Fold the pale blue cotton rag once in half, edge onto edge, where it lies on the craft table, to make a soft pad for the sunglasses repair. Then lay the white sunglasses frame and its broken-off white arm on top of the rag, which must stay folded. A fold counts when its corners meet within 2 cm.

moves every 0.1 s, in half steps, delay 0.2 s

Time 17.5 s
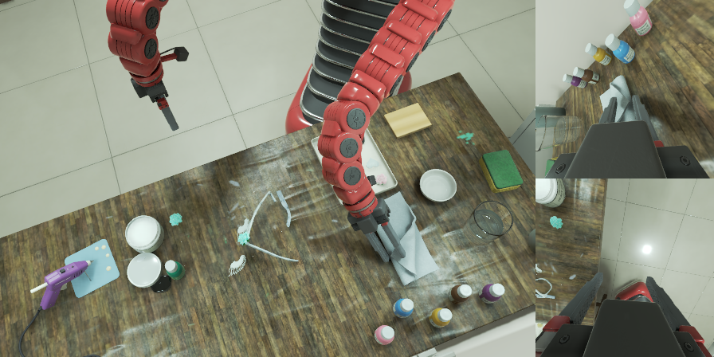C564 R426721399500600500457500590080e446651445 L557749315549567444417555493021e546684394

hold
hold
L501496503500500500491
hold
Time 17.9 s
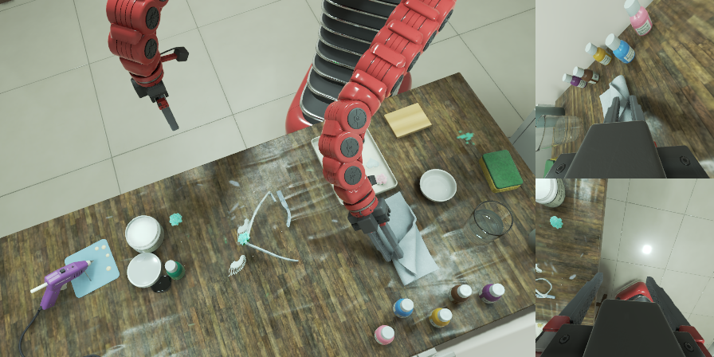C564 R427721399500600500457500590080e446651445 L557749315548567443416554493018e547684394

hold
L503498504
L503498504500500500495
hold
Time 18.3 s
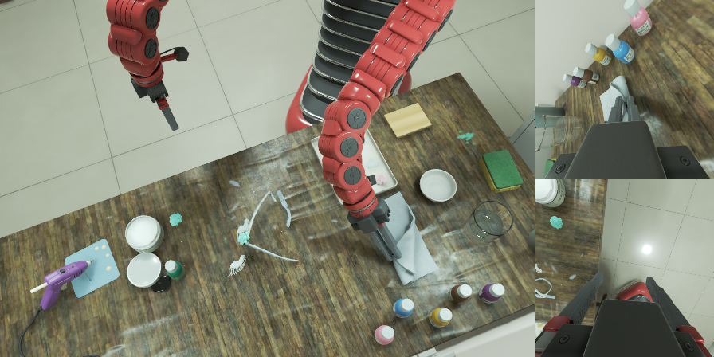C564 R427721399500600500457500590080e446651445 L557749315548567443416554493008e546684394

hold
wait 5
L508484502502496510500
L514472498501492521500
L525460495503486533500
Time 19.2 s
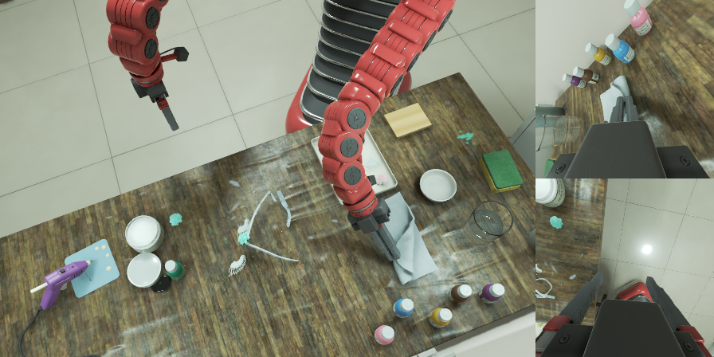C564 R426721399500600500457500590080e446651445 L557749315548567444416554493004e547684394

L530458493503484542500
L536462491503484547500
L537468490503484547500
L539476490503484547500
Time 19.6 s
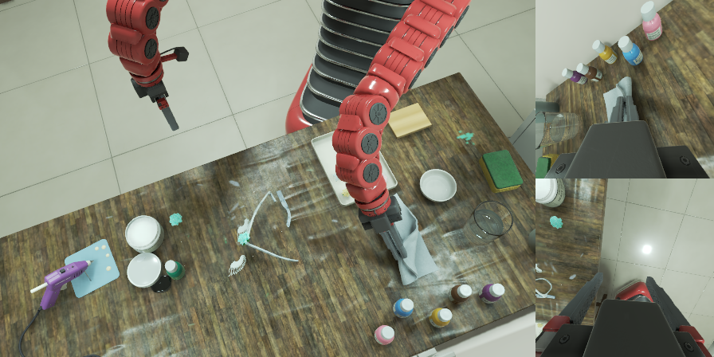C564 R426721399500600500457500590080e446651445 L560744314541575448409540487004e554678392

L539484489503484547500
L540490487500484547500
L541498490500484547500
L541504490501484546500
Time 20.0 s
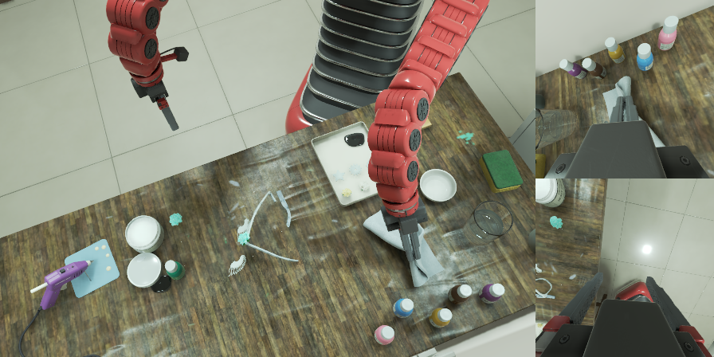C564 R427721399500600500457500590080e446651445 L566740312523585453403514479004e570677390

L541508490502484544500
L541518490502484544500
L541522490502486544500
L537524490502486539500
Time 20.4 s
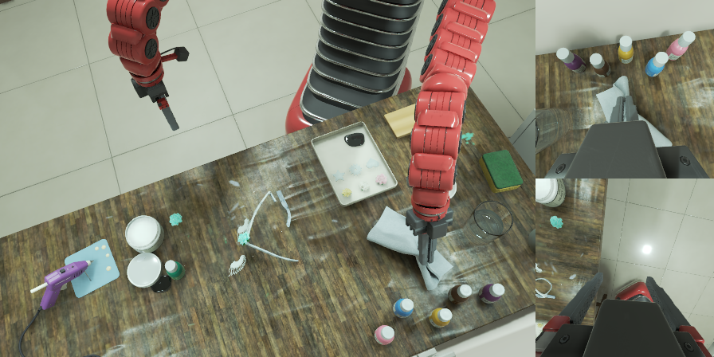C564 R427721399500600500457500590080e446651445 L573742310506589455405491470004e581681389

L530524493502490532500
L521520495500492522500
L513512497499494515500
L507506499
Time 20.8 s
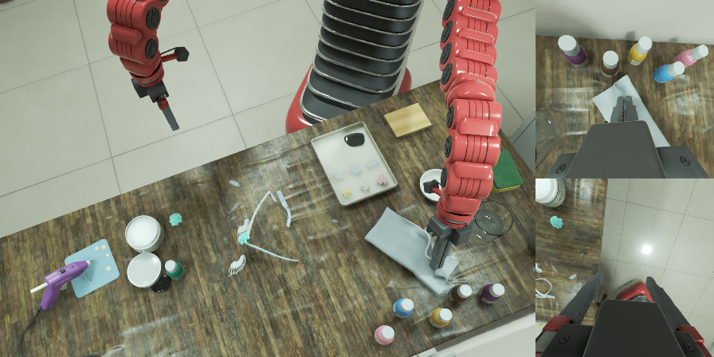C564 R427721399500600500457500590080e446651445 L578746308492590456410474464003e591685388

hold
hold
hold
hold
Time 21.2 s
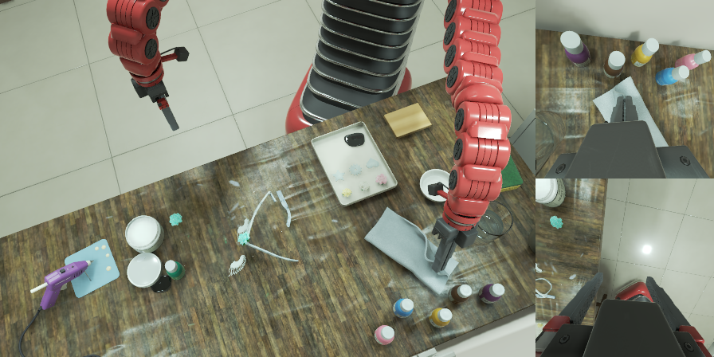C564 R427721399500600500457500590080e446651445 L579747308490589456412471463003e593686388

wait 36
L504480500502500496500
L508464497505500491500
L519454498505500485500
L531456500507500481500
L542472506507500481500
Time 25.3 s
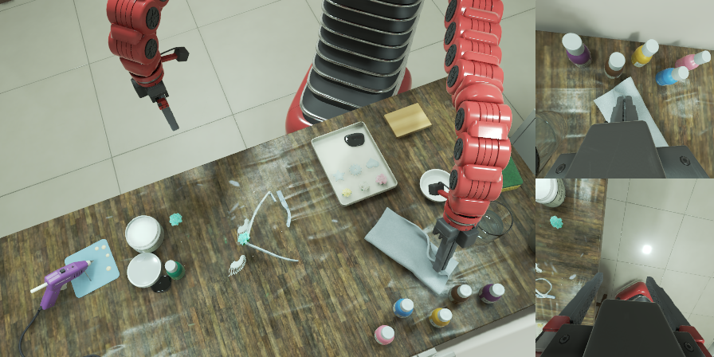C564 R427721399500600500457500590080e446651445 L579745307492590457411474462003e592681386

L546492510508500484500e506458488
L545512514506500488500
L536526514505500491500
L525532513
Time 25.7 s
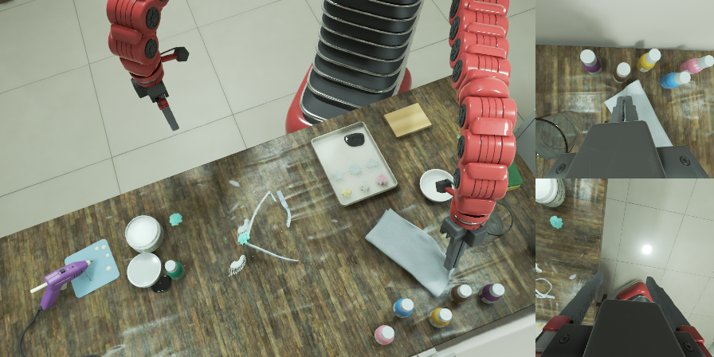C564 R427721399500600500457500590080e446651445 L585741308500592460409484462003e593675384

L517534511502500496500
L512528511
L507518508
hold
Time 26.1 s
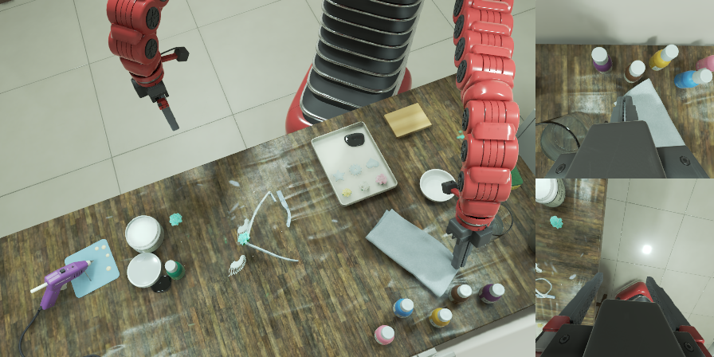C564 R427721399500600500457500590080e446651445 L589746309503592462409487462003e594678385

L502502505
hold
hold
hold
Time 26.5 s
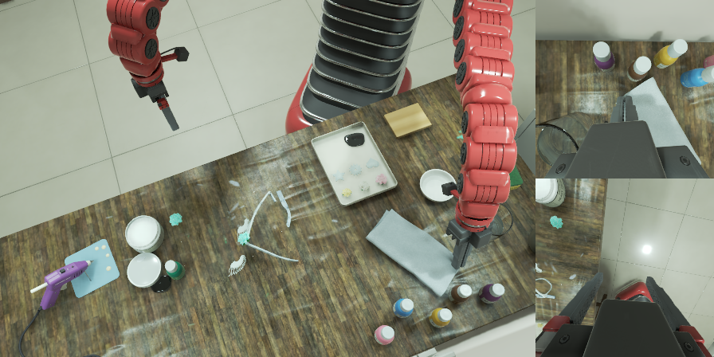C564 R427721399500600500457500590080e446651445 L590748310503592462409487461003e595679385

hold
hold
hold
L498496504
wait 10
L501494503499500497511
L500492504499500497519
L500490504
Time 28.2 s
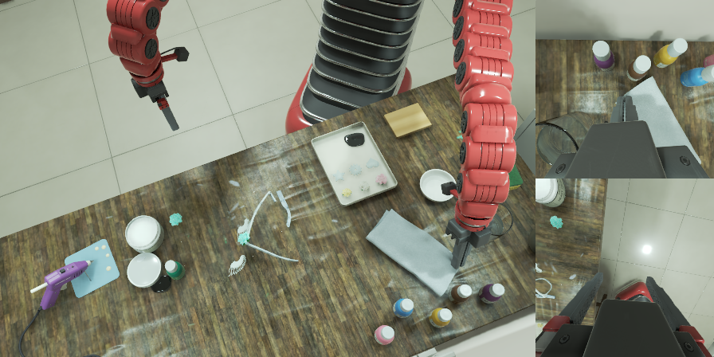C564 R427721399500600500457500590080e446651445 L590748310503592462409488461003e594679385

L499486506500500500518
L501468512
L499444515
L494412517
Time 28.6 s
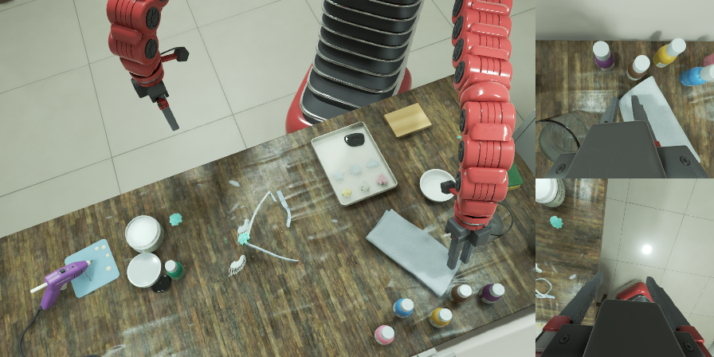C564 R427721399500600500457500590080e446651445 L590746310504593462408488461024e594679386

L477400519499502497500e484456510
L446414522496502494500
L410446531495506488500
L383476535492506485500
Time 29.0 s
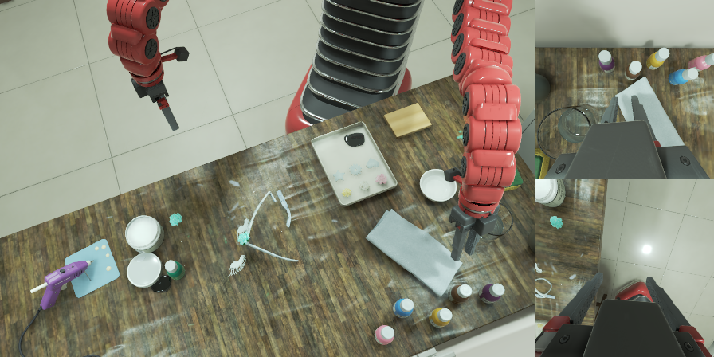C564 R427721399500600500457500590080e446651445 L587733313505592461408489462024e592675389

L371492537490506484500
L366498537490506484500e376528540
L371500537490508484500e372536540
L392500532491506487500e383538532
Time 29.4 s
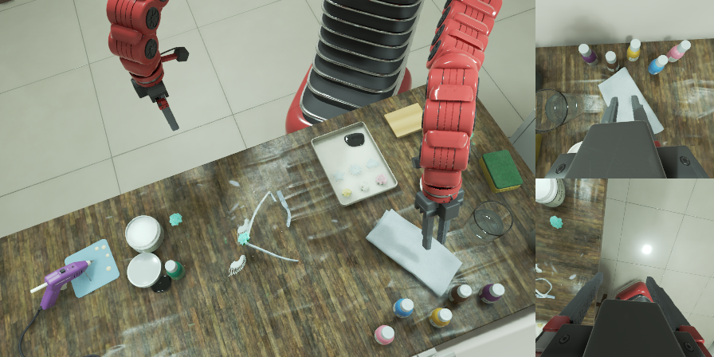C564 R427721399500600500457500590080e446651445 L568731318511589457406494465024e577676395

L419504526495504488500e413526525
L449500517e444514517
L469500511498502495500
L485500508
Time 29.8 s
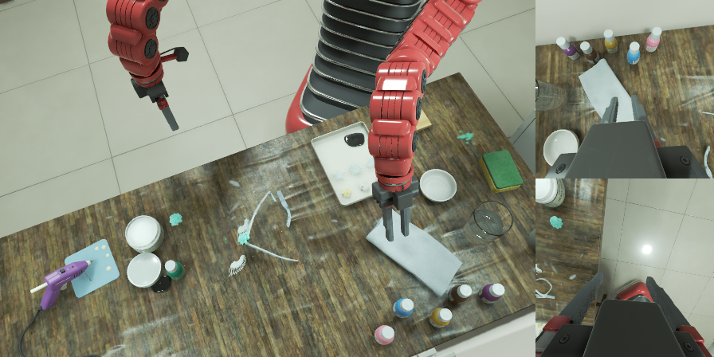C564 R427721399500600500457500590080e446651445 L554731322515587453405499468024e562681400

hold
hold
hold
hold
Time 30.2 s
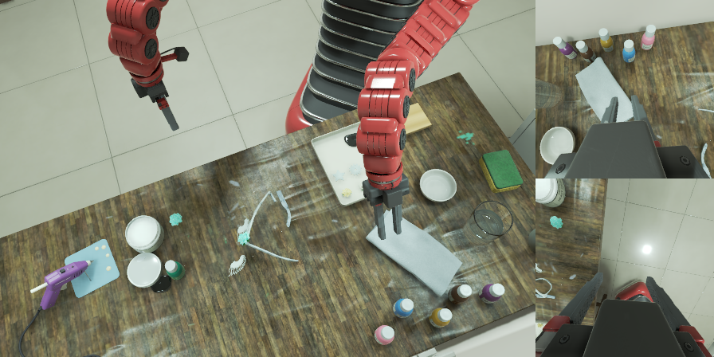C564 R426721399500600500457500590080e446651445 L551731323516587453405500469024e560681400

hold
hold
hold
L504500502
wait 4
L469496509501506503500
L432496515501514507504
L392496521502526510500
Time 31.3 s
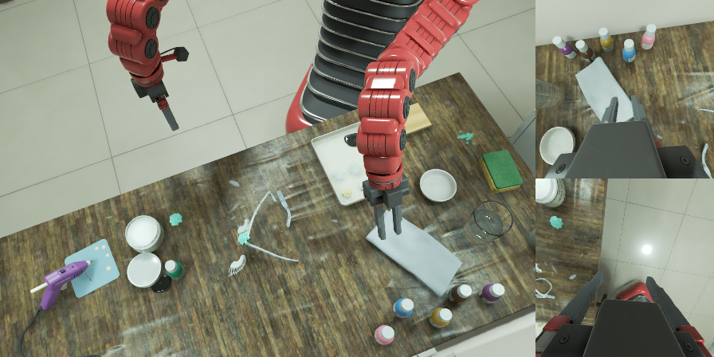C564 R427721399500600500457500590080e446651445 L552731322516587453405500469024e560681400

L370496526500534513503
L358496528502540514500
L350496529501542516500
L349498531503542517500
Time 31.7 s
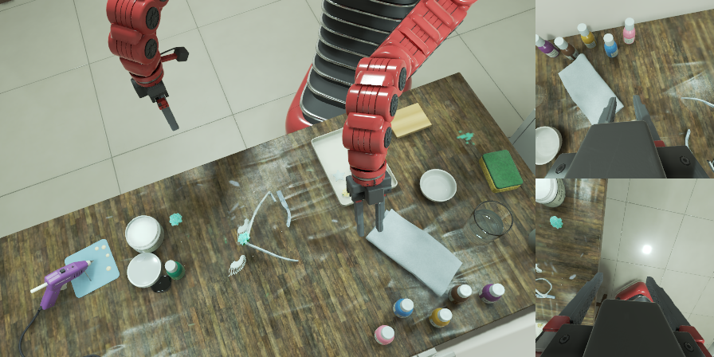C564 R426721399500600500457500590080e446651445 L536731325505588452402496482030e555680402

L349502531503542517500
L351508532503542517500
L351512532502544519503
L350514534502544519500
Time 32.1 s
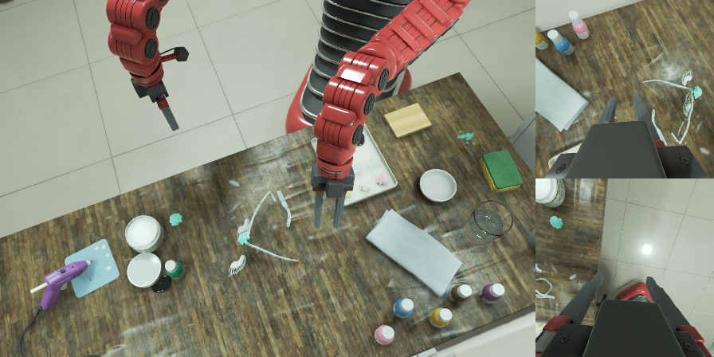C564 R426721399500600500457500590080e446651445 L512732330488588454401488504030e549678401

L356514532502542519500
L377514529503534515500
L404506521502526514500
L436502515500518509500
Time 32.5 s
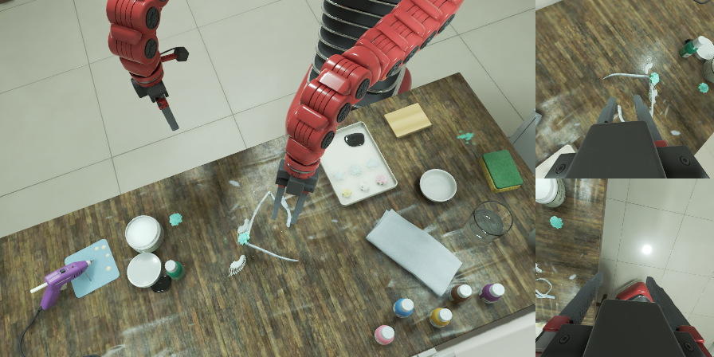C564 R426721399500600500457500590080e446651445 L489735335470587460406479526033e543675399

L463502510499512506500
L481500506
hold
hold
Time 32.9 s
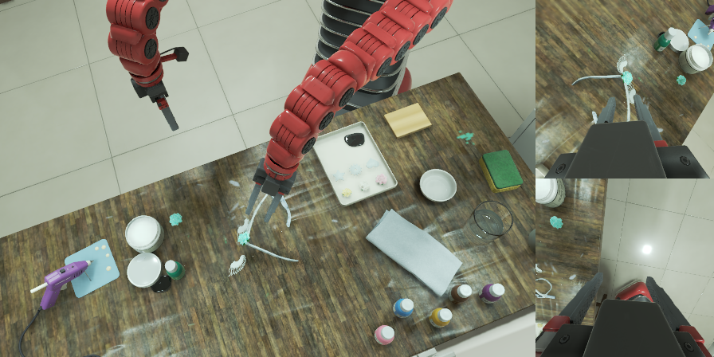C564 R426721399500600500457500590080e446651445 L479736337463586465410475535033e539673398

hold
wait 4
L504496500
hold
hold
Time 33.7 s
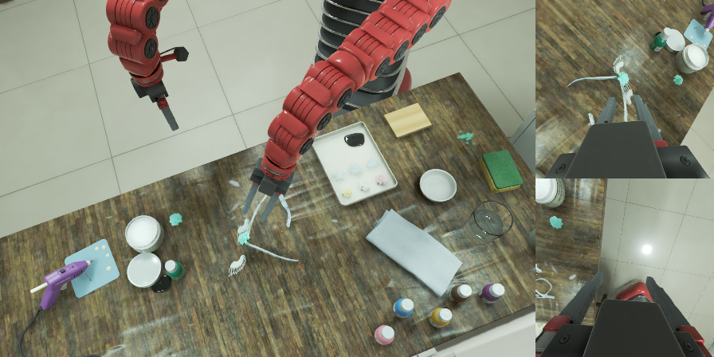C564 R426721399500600500457500590080e446651445 L478736337462585465410474536033e539673398

hold
L502520505500502500500
L499542506
L495562509
L491566509
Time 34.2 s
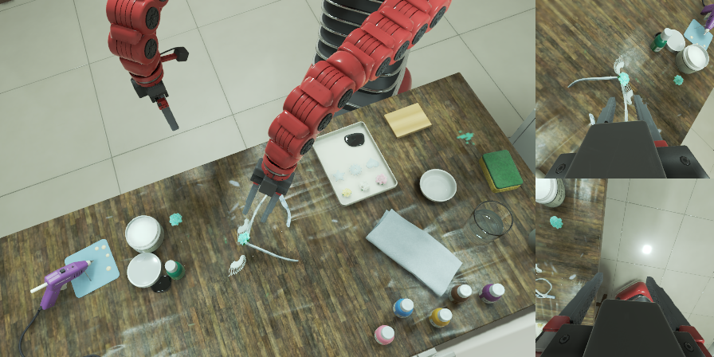C564 R426721399500600500457500590080e446651445 L478737337462585465410475536033e539674398

L490560511
L491550509500500500496
L495530504
L497514501
